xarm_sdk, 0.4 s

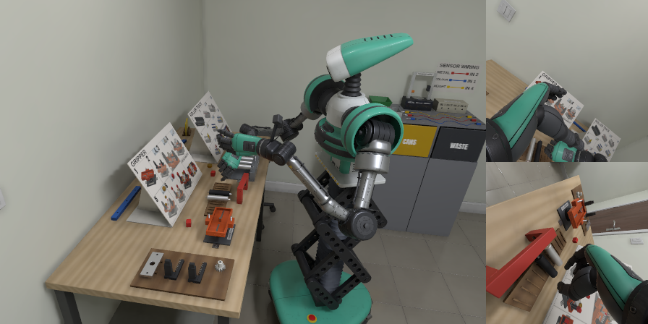R 482 -114 940, 49 -24 -84, 30 95 -9, 17, tips 15 24 124, 16 69 125, 7 43 74, -10 40 66, -22 39 59. L 461 78 1225, 9 -99 -10, -100 -9 -2, 96, tips 15 12 123, 21 -106 124, 4 -106 125, -13 -107 122, -28 -104 102. Base. Camera 629 1160 1686, -16 -87 -47, -99 16 3
right.set_servo_cartesian([482.2, -113.9, 940.4, -173.6, 32.3, 165.9])
right.set_gripper_position(148)
right.move_thumb(15.3, 24.3, 124.3)
right.move_index(15.5, 68.8, 125.0)
right.move_middle(6.7, 43.2, 73.5)
right.move_ring(-9.9, 40.3, 66.2)
right.move_little(-21.7, 39.2, 59.4)
left.set_servo_cartesian([460.7, 77.7, 1225.5, -167.4, -83.9, -97.5])
left.set_gripper_position(850)
left.move_thumb(15.0, 12.0, 123.1)
left.move_index(21.1, -105.6, 124.2)
left.move_middle(4.0, -106.2, 125.3)
left.move_ring(-12.6, -106.9, 121.5)
left.move_little(-28.1, -104.4, 102.2)
base.move(0.0, 0.0, 0.0)

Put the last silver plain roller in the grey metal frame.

right.set_servo_cartesian([510.0, -54.0, 903.6, -167.2, 34.1, 172.0])
right.set_gripper_position(147)
right.move_thumb(15.4, 24.1, 124.4)
right.move_index(15.5, 68.6, 125.0)
right.move_middle(6.6, 43.3, 73.7)
right.move_little(-21.5, 39.2, 58.9)
left.set_servo_cartesian([460.5, 77.8, 1225.8, -167.1, -83.9, -97.8])
